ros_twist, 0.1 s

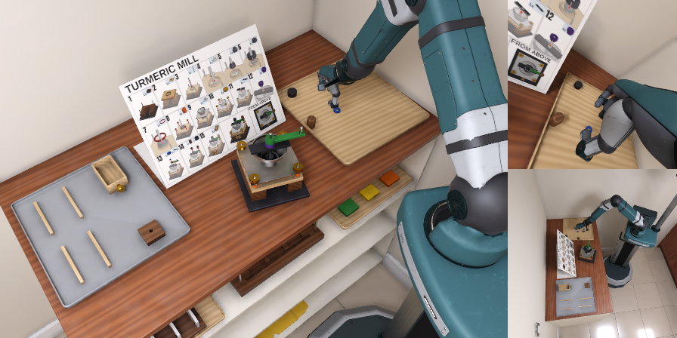R 127 -582 113, 0 1 -100, 9 -100 -1, 32, tips 15 14 109, 16 78 108, 6 43 75. Base. Camera 485 351 1029, -10 -61 -78, -99 17 -1

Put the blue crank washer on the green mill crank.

twist: {linear: {x: -0.105, y: -0.079, z: -0.124}, angular: {x: 0.03, y: -0.01, z: -0.14}}
gripper: {position: 0.025}
thumb: {thumb_x: 0.000, thumb_y: 0.016, thumb_z: -0.003}
index: {index_x: 0.005, index_y: -0.020, index_z: 0.000}
middle: {middle_x: 0.000, middle_y: 0.000, middle_z: 0.000}
cmd_vel: {linear: {x: 0.000, y: 0.000}, angular: {z: 0.00}}
